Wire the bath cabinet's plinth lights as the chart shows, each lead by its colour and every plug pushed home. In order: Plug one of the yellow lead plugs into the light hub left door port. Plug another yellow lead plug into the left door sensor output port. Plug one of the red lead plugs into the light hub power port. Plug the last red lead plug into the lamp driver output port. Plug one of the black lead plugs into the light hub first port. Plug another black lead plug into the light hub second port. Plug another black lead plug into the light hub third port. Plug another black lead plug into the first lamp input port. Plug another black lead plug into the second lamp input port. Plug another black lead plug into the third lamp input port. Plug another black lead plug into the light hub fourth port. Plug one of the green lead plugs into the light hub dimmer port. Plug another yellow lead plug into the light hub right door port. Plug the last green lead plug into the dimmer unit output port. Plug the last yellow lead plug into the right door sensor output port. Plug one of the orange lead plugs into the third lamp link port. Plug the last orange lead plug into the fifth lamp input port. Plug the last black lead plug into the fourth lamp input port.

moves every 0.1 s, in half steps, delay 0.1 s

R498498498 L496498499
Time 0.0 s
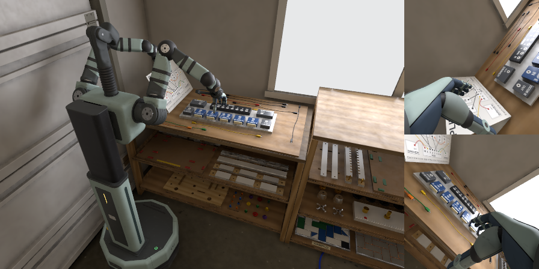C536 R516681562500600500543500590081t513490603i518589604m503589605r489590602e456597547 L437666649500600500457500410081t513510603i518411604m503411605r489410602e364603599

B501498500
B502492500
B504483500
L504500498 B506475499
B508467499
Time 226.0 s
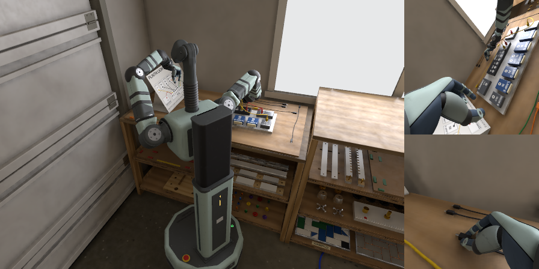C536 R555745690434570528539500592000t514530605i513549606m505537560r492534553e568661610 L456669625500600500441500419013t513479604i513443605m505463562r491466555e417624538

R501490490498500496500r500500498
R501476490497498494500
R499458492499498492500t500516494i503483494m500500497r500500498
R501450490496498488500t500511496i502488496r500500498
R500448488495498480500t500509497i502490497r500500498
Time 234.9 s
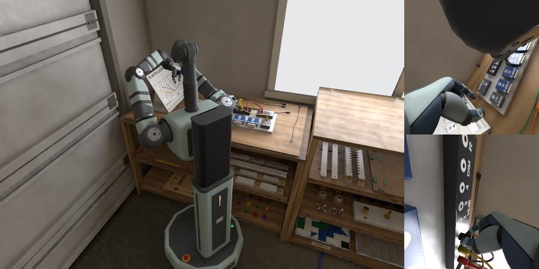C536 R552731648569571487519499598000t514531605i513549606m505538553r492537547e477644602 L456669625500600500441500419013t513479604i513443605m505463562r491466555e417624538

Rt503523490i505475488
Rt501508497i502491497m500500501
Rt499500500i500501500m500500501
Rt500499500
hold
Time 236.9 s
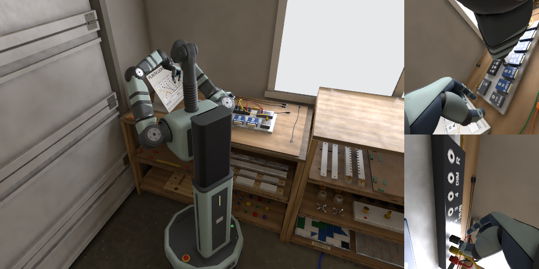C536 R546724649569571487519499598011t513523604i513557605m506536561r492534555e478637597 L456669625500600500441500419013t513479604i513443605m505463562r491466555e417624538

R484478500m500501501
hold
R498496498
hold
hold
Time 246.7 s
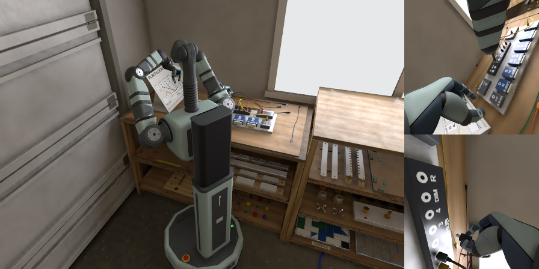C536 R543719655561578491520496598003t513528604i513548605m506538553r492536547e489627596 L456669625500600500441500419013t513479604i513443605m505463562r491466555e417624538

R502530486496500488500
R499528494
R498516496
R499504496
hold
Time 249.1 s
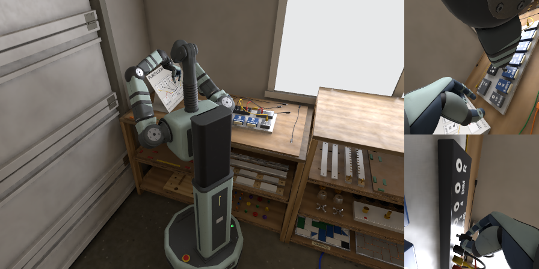C536 R544729652571569488520496598003t513528604i513548605m506538553r492536547e481639601 L456669625500600500441500419013t513479604i513443605m505463562r491466555e417624538

R499498494
hold
R499500496500500498500
R499502496
R500504498
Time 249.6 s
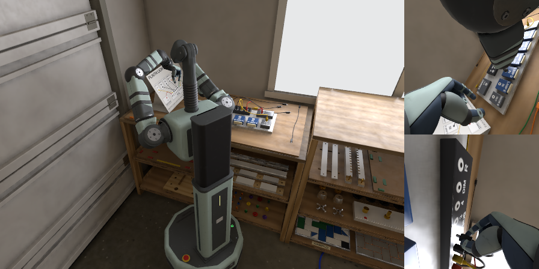C536 R544729651573567489519495598003t513528604i513548605m506538553r492536547e479640601 L456669625500600500441500419013t513479604i513443605m505463562r491466555e417624538

R500504498
R500504498
R500504498
hold
Rt502509497i501491497
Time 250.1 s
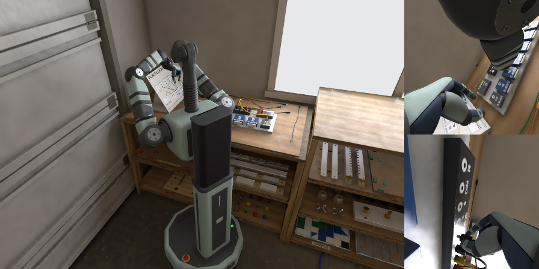C536 R544730652573567489519495598002t512528604i513548605m506538553r492536547e479642602 L456669625500600500441500419013t513479604i513443605m505463562r491466555e417624538

Rt503511497i502490496
Rt503512496i502488495
Rt503516494i503484493
Rt504525489i505476488
Rt505528486i506473485
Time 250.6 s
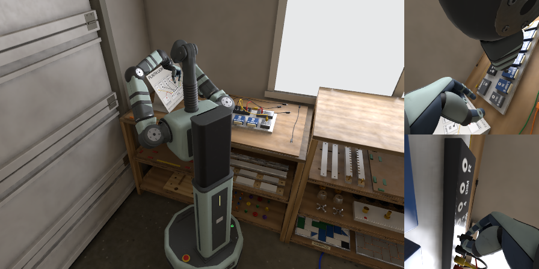C536 R544730652573567489519495598001t513529604i513548605m506538553r492536547e479642602 L456669625500600500441500419013t513479604i513443605m505463562r491466555e417624538

R499502496
R499504494i506472485
R499506492
R501506492
R501508494
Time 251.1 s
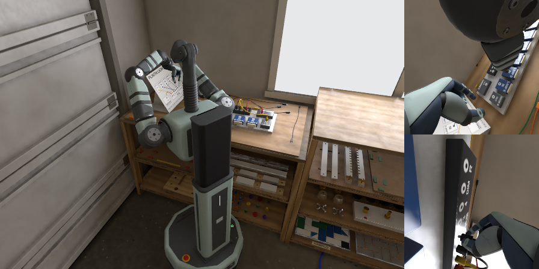C536 R544731651573567489519495598000t513531603i513549605m506538553r492536547e479642602 L456669625500600500441500419013t513479604i513443605m505463562r491466555e417624538

R501510494t505525488i507470483
R501510494
R499510494
R499510494
hold
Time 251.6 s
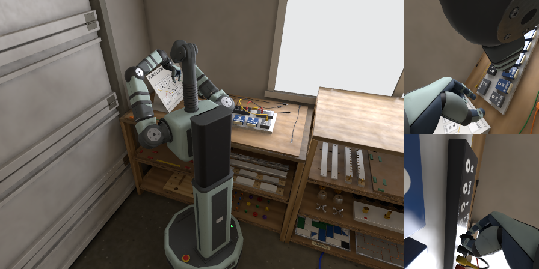C536 R544732651574567489519494598000t512531603i513549606m506538553r492536547e479643602 L456669624500600500441500419013t513479604i513443605m505463562r491466555e417624538

R501510494498500502500
hold
hold
R501512492
hold
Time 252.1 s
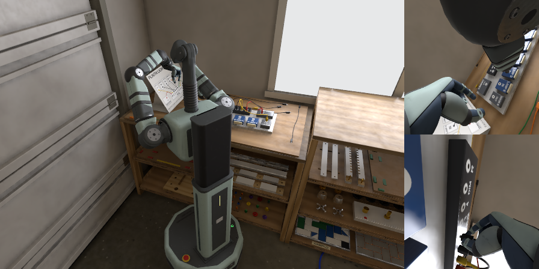C536 R544732651574567490519494598000t512531603i513549606m506538553r492536547e479643602 L456669624500600500441500419013t513479604i513443605m505463562r491466555e417624538

R503514492
R501514494
R501512492
R499512490
hold
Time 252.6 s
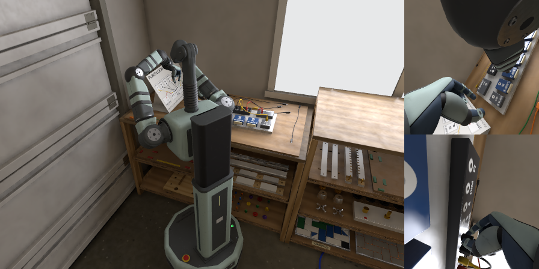C536 R544733651574567490519494598000t512531603i513549606m506538553r492536547e478644603 L456669624500600500441500419013t513479604i513443605m505463562r491466555e417624538

hold
R499506494
R499502496
R499498496
R498494498
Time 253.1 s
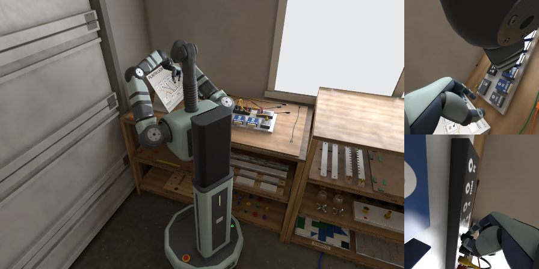C536 R544733651573567489519495598000t512531603i513549606m506538553r492536547e479644603 L456669625500600500441500419013t513479604i513443605m505463562r491466555e417624538

hold
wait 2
Rt502513495i503484493
Rt499500500i500499500
Rt500499500i500501500
hold
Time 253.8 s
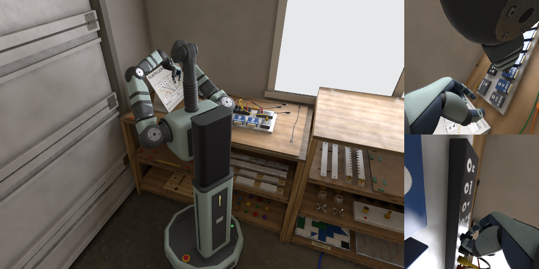C536 R544732651573567489519496598003t513529604i513551606m506538553r492536547e479643602 L456669625500600500441500419013t513479604i513443605m505463562r491466555e417624538

Rt500500499i500500499
Rt500499500
Rt500495500i499504499
Rt500493501i499506500m500500503r500499504
Rt500495501m500500504
Ri500502500m499499507r500499504
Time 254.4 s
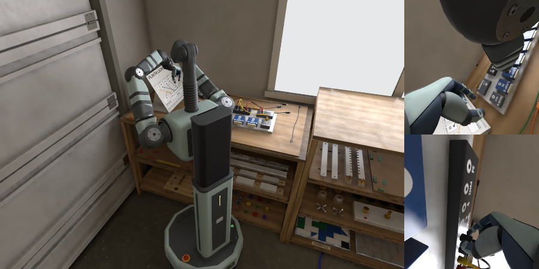C536 R544732651573567489519496598009t513525604i513554605m506538553r492536548e479643602 L456669625500600500441500419013t513479604i513443605m505463562r491466555e417624538

Rr500499504
Rm500500503r500499504
R498494498m500500502
R492486499m500500502
R486478498r500500501
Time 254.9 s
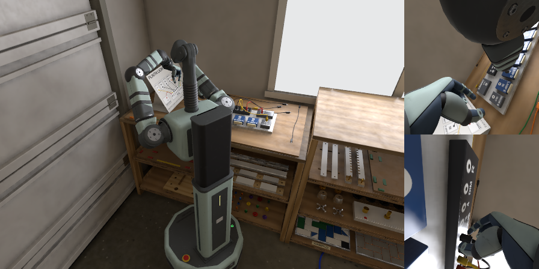C536 R544732651573567489519495598012t513522604i513557605m505537560r492534554e479642602 L456669625500600500441500419013t513479604i513443605m505463562r491466555e417624538

R482472498m500500502
R480468499m500500501
R476466501
R478470501
R482474500
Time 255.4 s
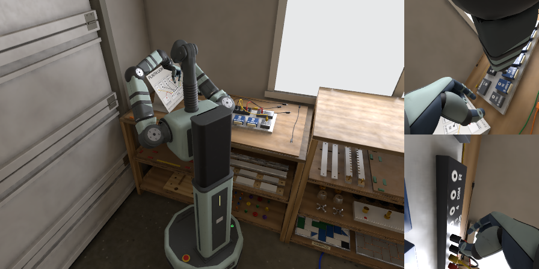C536 R539725652573567489519495598012t513522604i513557605m505536562r492534555e478637597 L456669625500600500441500419013t513479604i513443605m505463562r491466555e417624538

R490482499
R496492497
hold
hold
hold
hold
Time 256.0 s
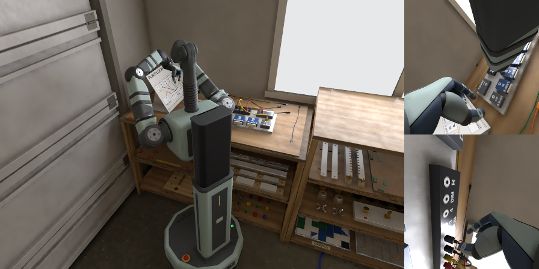C536 R536721652573567489519495598012t513522604i513557605m505536562r492534555e477634594 L456669625500600500441500419013t513479604i513443605m505463562r491466555e417624538

R496486513503500506500
R492472529504500514500
R489458544505502520500
R488450552507502525500
R491452556508502529500
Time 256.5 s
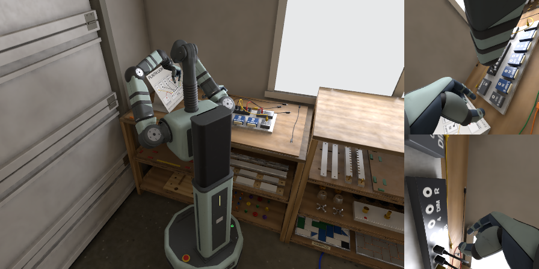C536 R534715660565575490521495598012t513522604i513557605m505536562r492534555e482630593 L456669625500600500441500419013t513479604i513443605m505463562r491466555e417624538

R495462555508502531500
R503478556510502533500
R511492555510502533500
R513498555510502533500
R513500553508502533500
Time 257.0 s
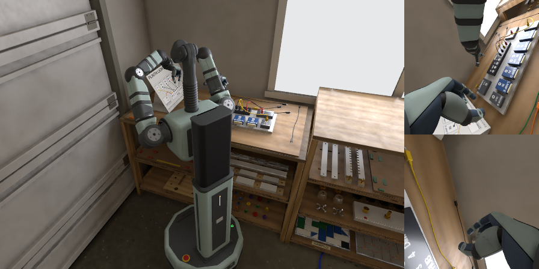C536 R534709675540591496524493597012t513522604i513557605m505536562r492534555e499622597 L456669625500600500441500419013t513479604i513443605m505463562r491466555e417624538

R515498551509502535500
R516500548511502535500
R516504546510502533500
R516508544510502533500
R518508544510504533500
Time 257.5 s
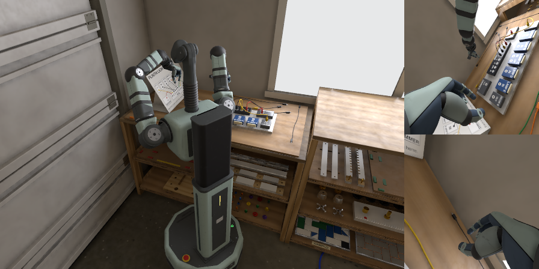C536 R537711691507600504529494596012t513522604i513557605m505536562r492534555e522624606 L456669625500600500441500419013t513479604i513443605m505463562r491466555e417624538

R519508542510504533500
R519508542511502535500
R519510542511502535500
R521516540510502533500
R523520537508502533500
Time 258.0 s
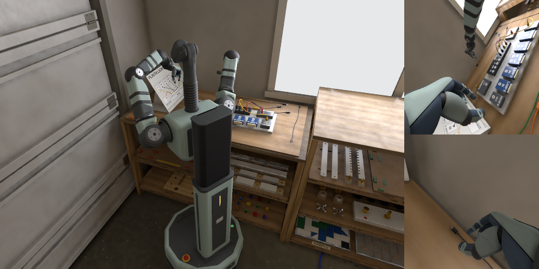C536 R542714702479597512533495594012t513522604i513557605m505536562r492534555e537631610 L456669625500600500441500419013t513479604i513443605m505463562r491466555e417624538

R525528535508502533500
R526538531510502533500
R528546531510502533500
R530552528510502533500
R532550526510502531500
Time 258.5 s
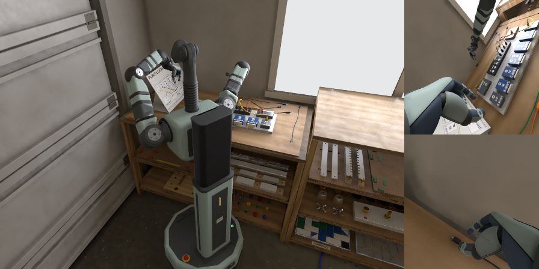C536 R548724712452585520536498593012t513522604i513557605m505536562r492534555e553649615 L456669625500600500441500419013t513479604i513443605m505463562r491466555e417624538

R529546524508502527500
R524536517507504521500
R517530508506504517500
R508516501505502511500
hold
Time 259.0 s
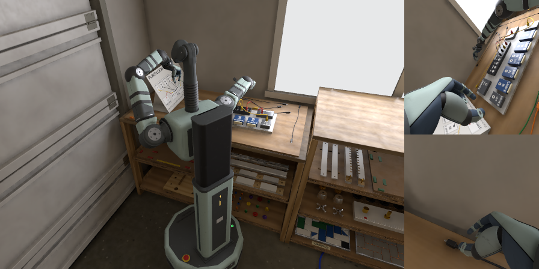C536 R554735718436572526538500592012t513522604i513557605m505536562r492534555e560674618 L456669625500600500441500419013t513479604i513443605m505463562r491466555e417624538

R499496494
hold
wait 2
R497496494
R495496493
hold
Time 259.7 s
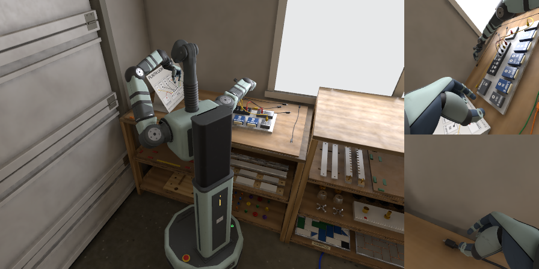C536 R554735718435571527538500592012t513522604i513557605m505536562r492534555e560676618 L456669625500600500441500419013t513479604i513443605m505463562r491466555e417624538

hold
hold
R493498495
R485502496
R476506499500500502500
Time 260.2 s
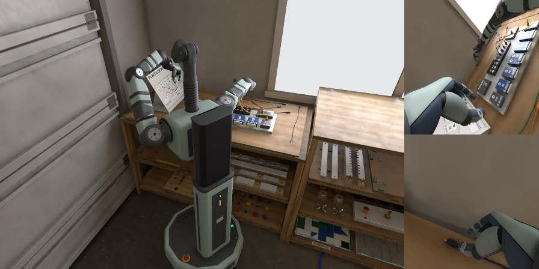C536 R553735718435571527538500592012t513522604i513557605m505536562r492534555e560675618 L456669625500600500441500419013t513479604i513443605m505463562r491466555e417624538

R472510500
R472516502
R474520503500502500500
R480524503
R484522502
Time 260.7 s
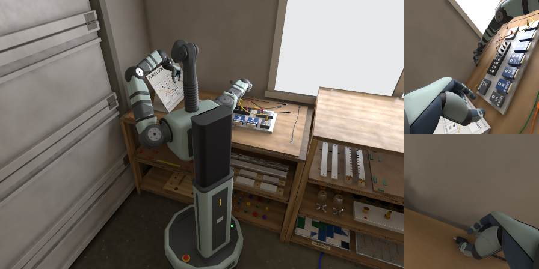C536 R546740720435571527539500592012t513522604i513557605m505536562r492534555e556678620 L456669625500600500441500419013t513479604i513443605m505463562r491466555e417624538

R488518500
R492514497
R494506497
hold
hold
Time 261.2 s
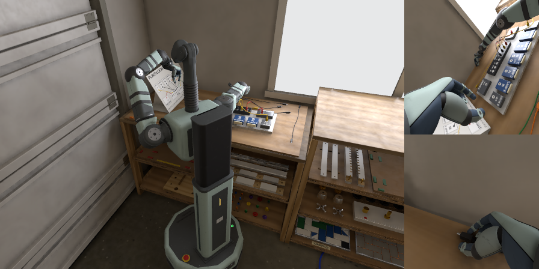C536 R544745721435571527539500592012t513522604i513557605m505536562r492534555e554684621 L456669625500600500441500419013t513479604i513443605m505463562r491466555e417624538

hold
hold
hold
R501494494
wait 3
R499498496t500503500i500497500
R502500498t500505500i500495500
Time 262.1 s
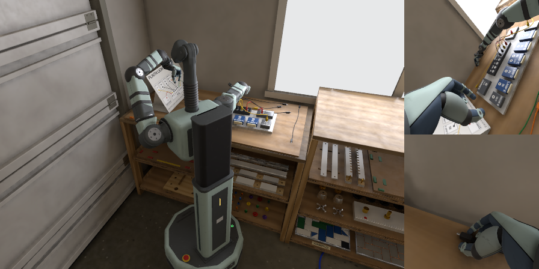C536 R545745721435571527539500592012t513522604i513557605m505536562r492534555e554683621 L456669625500600500441500419013t513479604i513443605m505463562r491466555e417624538

hold
Rt499505500i500495500
Rt499504500i500495500
Rt499504500i500495500
Ri500499500
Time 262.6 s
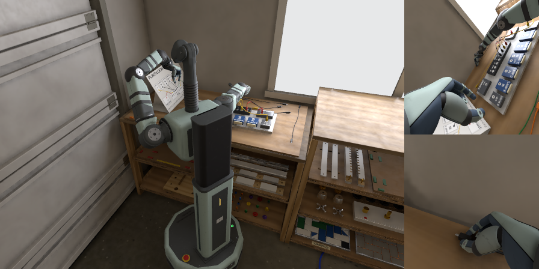C536 R545745721435571527539500592003t513528605i513551606m505536562r492534555e553685621 L456669625500600500441500419013t513479604i513443605m505463562r491466555e417624538

Rt500506498i501493498
Rt500513495i502487495m500500497r500500498
Rt501517493i503482493
Rt501515495i503485494r500500497
Rt501516494i503484493m500500497
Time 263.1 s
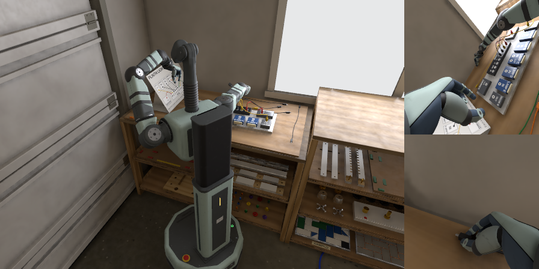C536 R545745721435571527539500592000t513530604i513549605m505537560r492534553e553685621 L456669625500600500441500419013t513479604i513443605m505463562r491466555e417624538

R497494494r500500498
R495484495500500498500t500510496i501489495m500500497r500500498
R497472492499498496500t500506498i501493498m500500497r500500498
R498458488499498492500r500500498
R500452484498498488500m500500498r500500498
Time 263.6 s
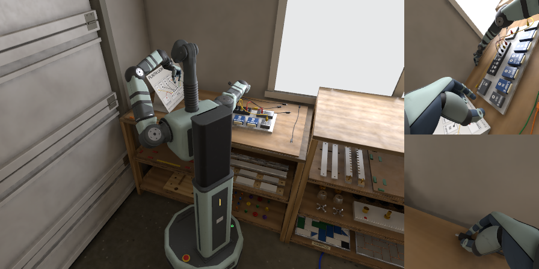C536 R545742721436572526538500592001t513529604i513549605m505537556r492534550e554681621 L456669625500600499441500419013t513479604i513443605m505463562r491466555e417624538

R497450480498498484500m500501498e513430490
R495454476495496478500
R492456473495494474500r500501499
R492456473494494472500t501508497
R492458469494494472500t501510497i502490496
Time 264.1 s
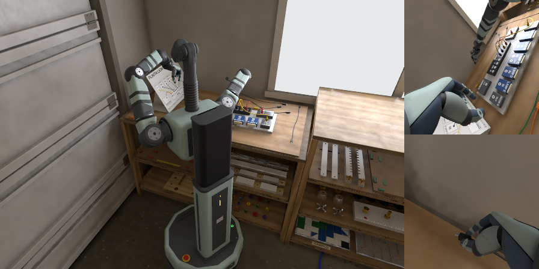C536 R544731716449584522535497594002t513529604i513549605m505538554r492535548e556662618 L456669625500600499441500419013t513479604i513443605m505463562r491466555e417623538

R491460465494494472500t501508498i502492497m500500499r500501499
R491462461494496472500t501507498i501493497
R489464461494496472500
R487470461494494472500t501508498i501492498
R489478459494494472500t501507498i501493498
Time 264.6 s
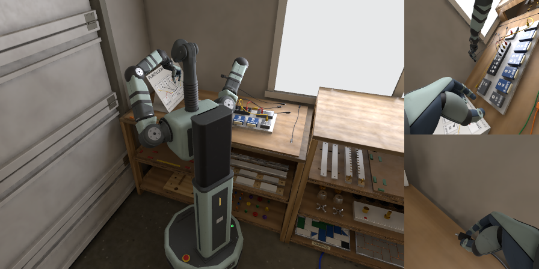C536 R543722706471595515529493595002t513529604i513549605m506538553r492536547e550643614 L456669625500600500441500419013t513479604i513443605m505463562r491466555e417623538

R489482459494494472500
R488484457494494472500m500500501
R488490455494496472500
R488494455494496472500
R488496455494494472500
